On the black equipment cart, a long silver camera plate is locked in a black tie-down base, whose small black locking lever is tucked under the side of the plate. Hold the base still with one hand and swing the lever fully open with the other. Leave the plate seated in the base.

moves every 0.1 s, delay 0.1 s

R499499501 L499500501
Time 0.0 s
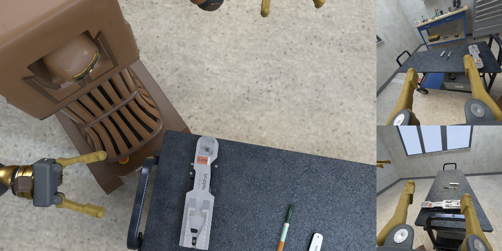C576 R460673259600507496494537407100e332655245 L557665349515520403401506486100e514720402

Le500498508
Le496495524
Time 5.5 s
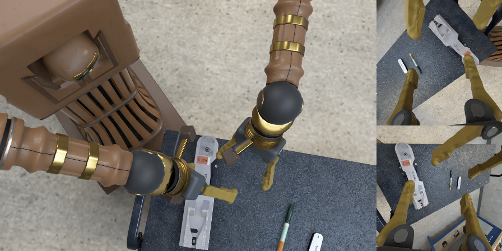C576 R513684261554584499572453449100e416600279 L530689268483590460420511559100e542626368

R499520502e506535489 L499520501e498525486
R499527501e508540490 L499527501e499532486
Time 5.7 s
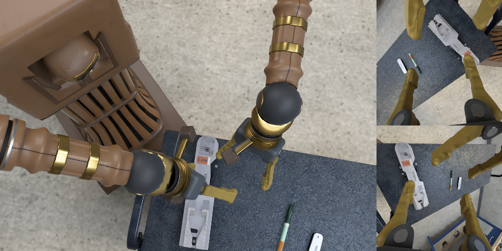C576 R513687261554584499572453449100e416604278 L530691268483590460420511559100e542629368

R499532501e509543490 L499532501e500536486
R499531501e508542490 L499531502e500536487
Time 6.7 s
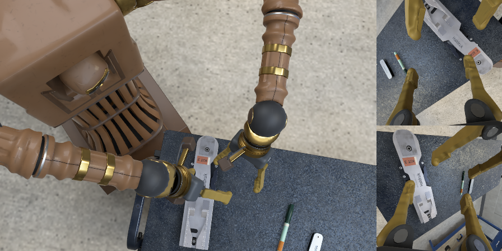C576 R513711261554584499572453449100e417628278 L530716268483590460420511559100e542653367

R499523502e505539491 L499523502e499533489
R499517502e504534492 L499517502e499528489
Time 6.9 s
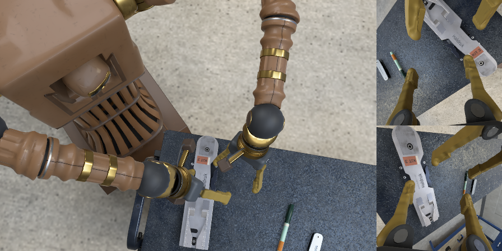C576 R513715261554584499572453449100e417630278 L530719268483590460420511559100e542655367

Re504525492 L499509501
hold
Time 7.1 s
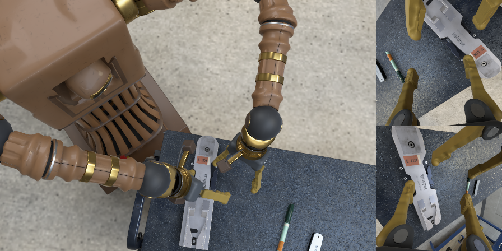C576 R513718261554584499572453449100e417635278 L530723268483590460420511559100e542659367

R499500501
hold
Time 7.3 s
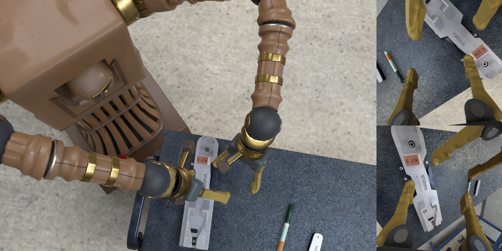C576 R513719261554584499572453449100e416636278 L530723268483590460420512559100e541661367

hold
R498502501
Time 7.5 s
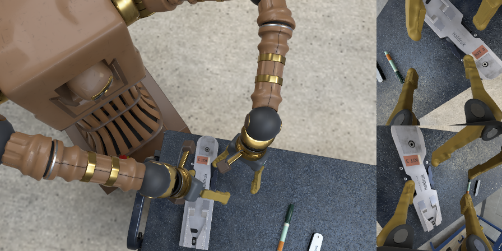C576 R513719261554584499572453449100e416636278 L530723268483590460420512559100e541661367

R496506500500500501500
R495511500
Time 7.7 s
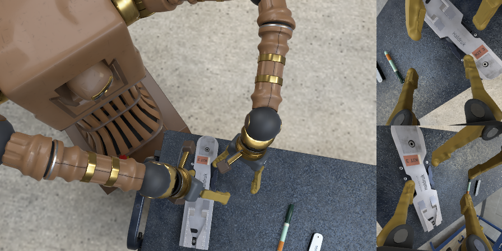C576 R513719261554584499572453449100e416636278 L530723268483590460420511559100e541661367

R496516500
R497519501
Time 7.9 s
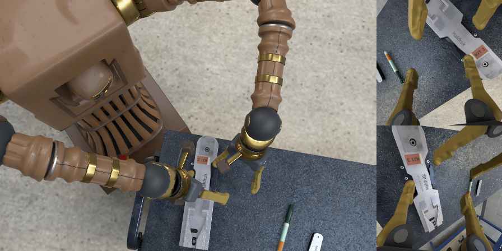C576 R512722261553585499572454449100e417637278 L530723268483590460420511559100e541661367

R498521502
R499522502
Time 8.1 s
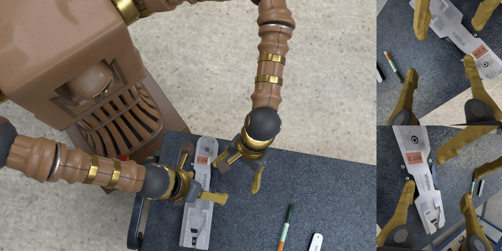C576 R512725261553585499572454449100e418638277 L530723268483590460420511559100e541661367

R499521501
R499519501
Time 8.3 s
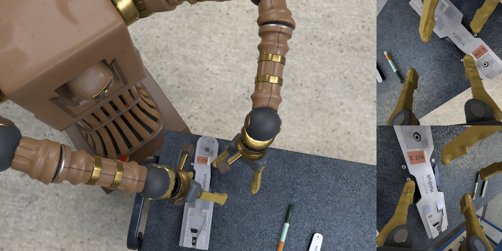C576 R512728261553585499573454449100e419639277 L530723268483590460420511559100e541661367

R499516501
R499514501
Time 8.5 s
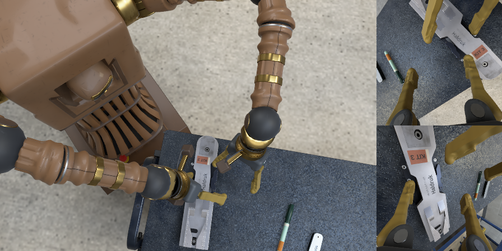C576 R512729261553585499572454448099e419640276 L530723268483590460420512559100e541661367

R499511501
R499509501
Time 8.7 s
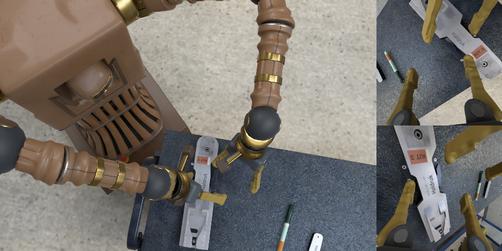C576 R512730261552585500573455448099e420640276 L530723268483590460420512559100e541661367

hold
hold
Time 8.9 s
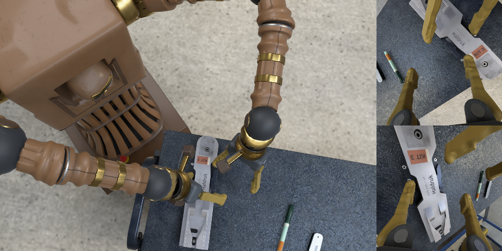C576 R512730261552585500573456448099e420641276 L530723268483590460420512559100e541661367

L498504500500501500500
R499508501 L497509500
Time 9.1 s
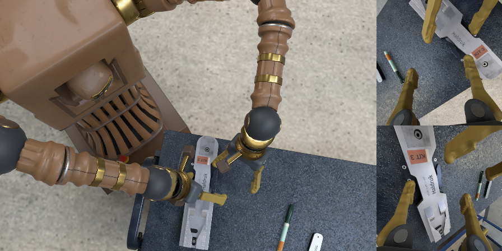C576 R512730261552585500573456448099e420641276 L530723268483590460420512559100e542661367

R499507501 L497514500500501501500
L498516500
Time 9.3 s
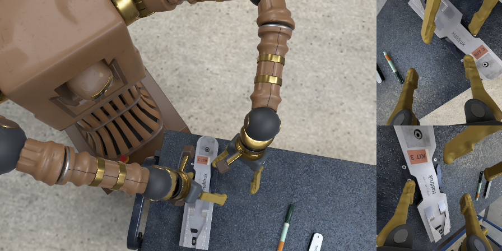C576 R512730261552585500573456448099e420640276 L530724268483590460421512560100e542661367

L499517500
L500517500
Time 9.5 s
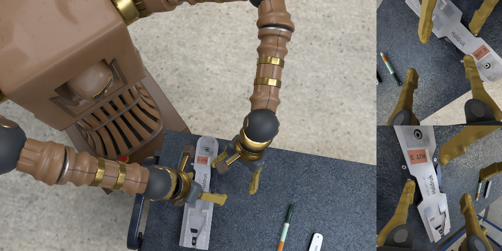C576 R512730261552585500573456448099e420640276 L529728268482590460421511560100e542663366

L500516500
L500515500
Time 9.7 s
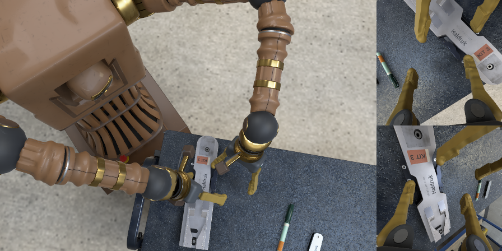C576 R512730261552585500573455448099e420640276 L529731267482590460421511560100e542664366

L499511501
L499507501
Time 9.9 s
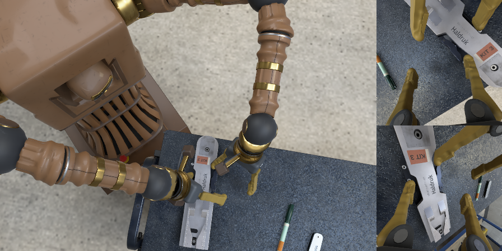C576 R512730261552585500573455448099e420640276 L530733267482590460421511560100e543665365

L499504498
R499506501 L499501495
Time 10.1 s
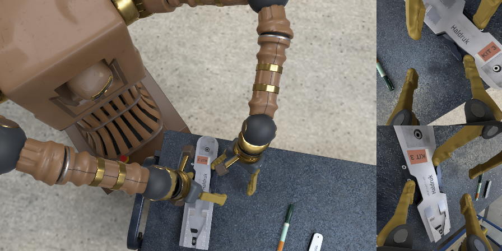C576 R512730261552585500573455448099e420640276 L529734267482590460421511560100e543666365

L499502493
R499507501 L499502493
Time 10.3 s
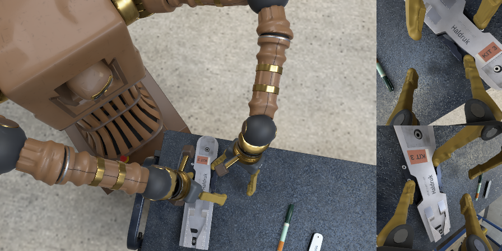C576 R512730261552585500573455448099e420640276 L529734267482590460421510560100e543666364

L500502495
L502502495499499499500
